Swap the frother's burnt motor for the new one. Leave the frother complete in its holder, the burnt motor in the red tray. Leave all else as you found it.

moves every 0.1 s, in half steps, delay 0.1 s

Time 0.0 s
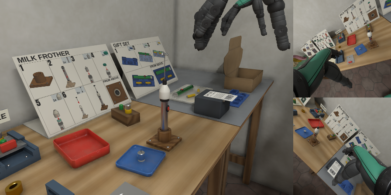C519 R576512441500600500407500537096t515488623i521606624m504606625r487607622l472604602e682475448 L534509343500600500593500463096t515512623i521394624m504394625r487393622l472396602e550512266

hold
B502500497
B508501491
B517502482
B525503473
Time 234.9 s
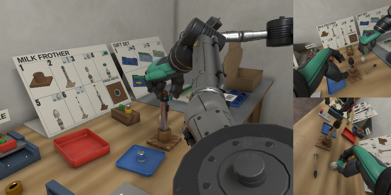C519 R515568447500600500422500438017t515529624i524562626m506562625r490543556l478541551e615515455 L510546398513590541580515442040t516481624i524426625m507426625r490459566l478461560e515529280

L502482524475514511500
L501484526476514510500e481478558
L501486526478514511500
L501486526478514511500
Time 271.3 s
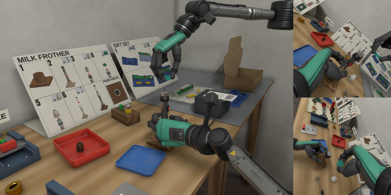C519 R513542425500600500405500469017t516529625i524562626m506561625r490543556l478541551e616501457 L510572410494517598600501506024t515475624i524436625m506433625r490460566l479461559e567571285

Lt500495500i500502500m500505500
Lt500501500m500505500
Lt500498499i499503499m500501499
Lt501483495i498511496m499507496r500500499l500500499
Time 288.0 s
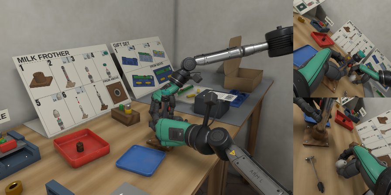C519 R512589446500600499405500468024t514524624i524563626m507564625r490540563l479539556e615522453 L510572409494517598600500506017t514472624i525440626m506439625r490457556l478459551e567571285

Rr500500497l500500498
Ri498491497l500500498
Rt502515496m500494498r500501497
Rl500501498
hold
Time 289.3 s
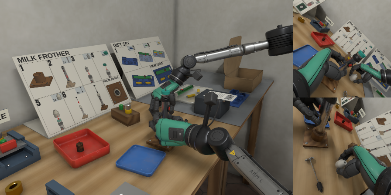C519 R512586446500600499405500468024t515525625i524563626m506564626r490543556l478542551e616521454 L510572409494517598600500506017t514472624i525440626m506439625r490457556l478459551e567571285

R500462500
R501462498
R501458498
R502456497
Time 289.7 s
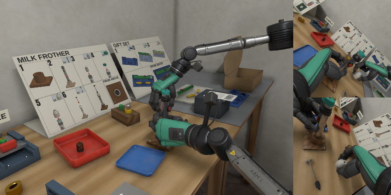C519 R512579446501600500405501468024t515525624i525563626m506564625r490543556l478542551e616517455 L510572409494517598600500506017t515472624i525440626m506439625r490457556l478459551e567570285

R500452496
R499450493
R499448490
R498446487
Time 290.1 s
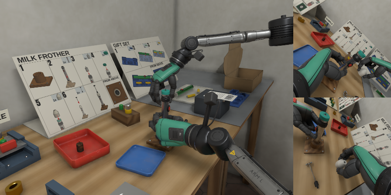C519 R512570445501600500405500468024t515525624i525563626m506564625r490543556l478542551e617513456 L510572409494517598600500506017t515472624i525440626m506439625r490457556l478459551e567570285

R500448484
R500450479e500472504
R499452477
R500454475
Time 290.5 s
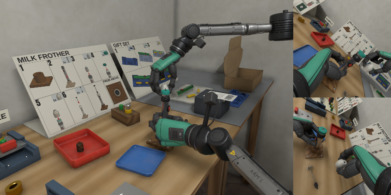C519 R512559442501600500405500468024t515525624i525563626m506564625r490543556l478542551e617509457 L510572409494517598600500506017t515472624i525440626m506439625r490457556l478459551e567571285

R500458475
R500462472
R498464471
R498468467i497488496
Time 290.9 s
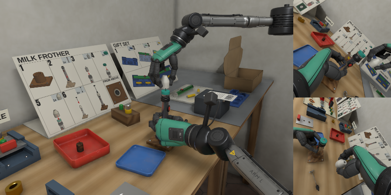C519 R512551437501600500405501469024t515525624i525563626m506564625r490543556l478542551e617505457 L510572409494517598600500506017t515472624i525440626m506439625r490457556l478459551e567571285

R498470462
R498472458
R498474455
R499476453
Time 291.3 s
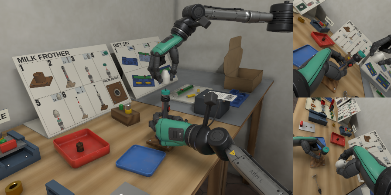C519 R511545429501600500405501468024t515525624i524563626m506564625r490543556l478542551e615502457 L510572409494517598600500506017t515472624i525440626m506439625r490457556l478459551e567571285

R498478455
R498484458
R498490460e490486494
R497496464
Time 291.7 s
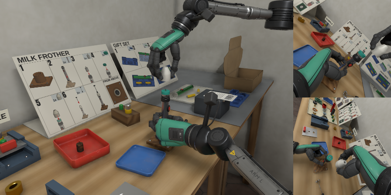C519 R511540420501600500405501468024t515525624i524563626m506564625r490543556l478542551e613500456 L510572409494517598600500506017t515472624i525440626m506439625r490457556l478459551e567571285

R496500466
R497508469
R498514471
R500512479
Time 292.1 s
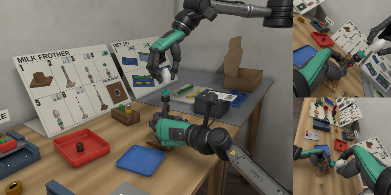C519 R510540413501600500405501468024t515525624i524563626m506564625r490543556l478542551e610499454 L510572409494517598600500506017t515472624i525440626m506439625r490457556l478459551e567570285

R501506489 Lt504481494i497513495
hold
R500500500
hold
hold
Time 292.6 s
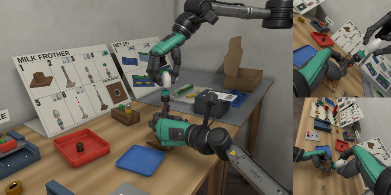C519 R510542411501600500405501468024t515525624i524563626m506564625r490543556l478542551e609500454 L510572409494517598600500506017t515472624i524440626m506439625r490457556l478459551e567570285

hold
R500502500499500502500
R500506500500500504500
R500508500500500504500
R500510500
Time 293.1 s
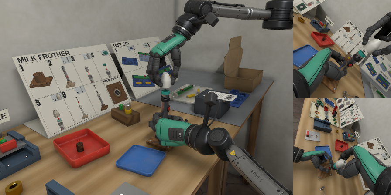C519 R510543411499600500405499468024t515525624i524563626m506564625r490543556l478542551e610500454 L510572409494517598600500506017t515472624i524440626m506439625r490457556l478459551e567570285

R500508500m500494498
R500508500
R500508500
R500508500
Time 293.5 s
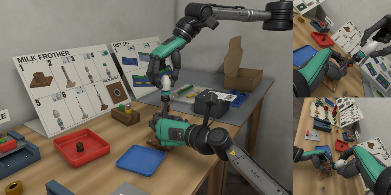C519 R510545411499600499405498468024t515525624i524563626m506564625r490543556l478542551e610501454 L510572409494517598600500506017t515472624i524440626m506439625r490457556l478459551e567570285

R500506500
R500504500
R502504501
hold
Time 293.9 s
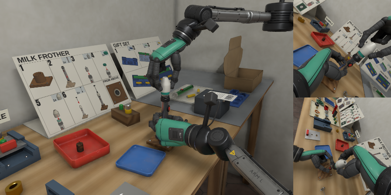C519 R510546411498600499405498468024t515525624i524563626m506564625r490543556l478542551e610502454 L510572409494517598600500506017t515472624i524440626m506439625r490457556l478459551e567570285

R501504498
R501504498
R500506500
R499506502
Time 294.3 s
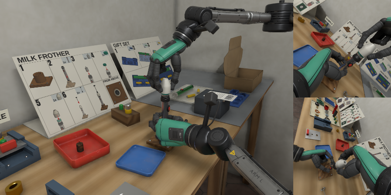C519 R510547411499600499405498468024t515525624i524563626m506564625r490543556l478542551e610502454 L510572409494517598600500506017t515472624i524440626m506439625r490457556l478459551e567570285

R500506500
R501506498
R501506498
R500506500
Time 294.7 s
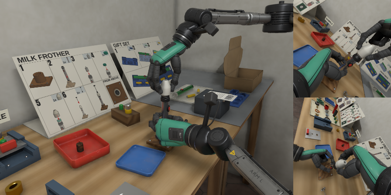C519 R510548411499600499405498468024t515525624i524563626m506564625r490543556l478542551e610503454 L510572409494517598600500506017t515472624i524440626m506439625r490457556l478459551e567570285

R500504500
R500504500
R502504501
R502504501
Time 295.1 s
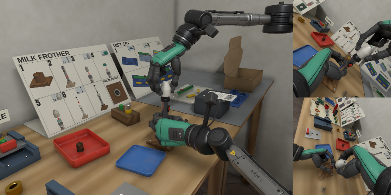C519 R510549411499600499405498468024t515525624i524563626m506564625r490543556l478542551e610503454 L510572409494517598600500506017t515472624i524440626m506439625r490457556l478459551e567570285

R500502500
R500502500
R500504500
hold
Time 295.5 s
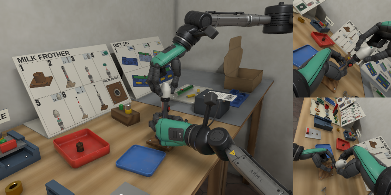C519 R510550411499600499405498468024t515525624i524563626m506564625r490543556l478542551e610504454 L509572409494517598600500506017t515472624i524440626m506439625r490457556l478459551e567570285

R500502500
R500504500
R500506500
R500500500
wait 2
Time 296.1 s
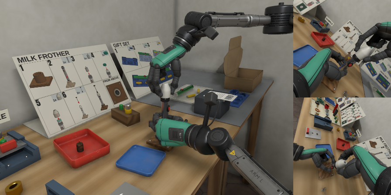C519 R510550411498600499405498468024t515525624i524563626m506564625r490543556l478542551e610504454 L510572409494517598600500506017t515471624i524440626m506439625r490457556l478459551e567570285

hold
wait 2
R500500500499516502500
R500500500499530502500
R501500503500538500500
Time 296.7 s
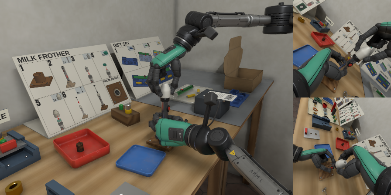C519 R510550411498600499403498475024t514525624i524563626m507564625r490543556l478542551e610504454 L509572409494517598600500506017t515471624i524440626m506439625r490457556l478459551e567570285

R499500502500540500500 Lt502481495i497514495
R499500502500540500500
R500500500500540500500
R502500501500540500500
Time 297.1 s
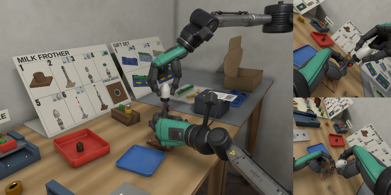C519 R510550411498600499400498502024t514525624i524563626m507564625r490543556l478542551e610503454 L510572409494517598600500506017t515471624i524440626m506439625r490457556l478459551e567570285

R500500500500540500500e483490490
R500500500501540498500
R500500500501538498500
R500502500500538500500
